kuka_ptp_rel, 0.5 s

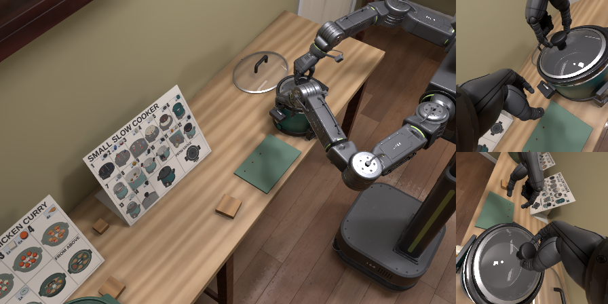R joints 100 -1 -90 71 90 -56 14, 529 186 210, 0 -1 -100, 49 87 0, 20, tips 13 16 105, 14 60 105, 5 37 58, -9 35 52, -18 34 46. L joints 83 79 -72 110 89 -64 7, 503 331 199, 0 -1 -100, -91 42 0, 22, tips 13 -15 105, 13 -63 105, 5 -36 62, -8 -34 55, -18 -33 50. Torso joints 732. Base. Camera 31 1332 1399, 36 -49 -80, -81 -59 0

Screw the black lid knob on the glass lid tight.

R: PTP_REL {A1 -0.02, A2 -0.05, A3 0.00, A4 -0.11, A5 0.03, A6 0.00, A7 -0.07}
R: GRIP(25.5)
R: SET_thumb({thumb_x -12.6, thumb_y -21.3, thumb_z 4.9})
R: SET_index({index_x 4.9, index_y 20.3, index_z 4.9})
L: PTP_REL {A1 -0.02, A2 -0.03, A3 -0.01, A4 -0.07, A5 0.01, A6 0.02, A7 -0.05}
